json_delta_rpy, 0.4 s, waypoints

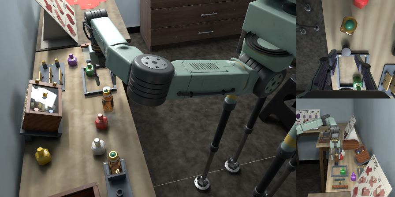R 552 -406 86, 0 -1 -100, 96 -29 0, 49. Camera 804 322 699, -38 -62 -69, -85 52 0

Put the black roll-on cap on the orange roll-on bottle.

{"arm": {"position": {"x": 1.1, "y": 1.0, "z": -19.5}, "rotation": {"roll": 0.2, "pitch": -0.2, "yaw": 0.0}}}
